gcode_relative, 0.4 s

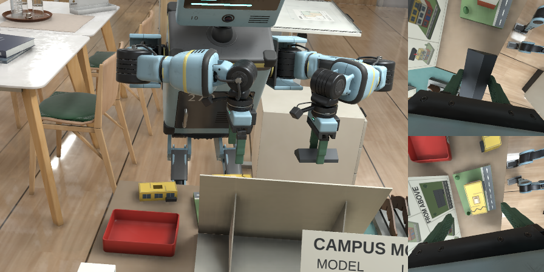R 547 -10 942, 0 0 -100, -100 1 0, 109. L 541 222 921, 0 0 -100, -100 1 0, 55. Base. Camera 1783 -279 1568, -90 13 -43, 12 99 5

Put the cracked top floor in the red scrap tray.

T1 G91 G1 X-0.9 Y-0.6 Z-26.6 A0.0 B0.0 C-0.2 S92.0
T2 G91 G1 X0.0 Y0.0 Z0.0 A0.0 B0.0 C0.0 S44.0
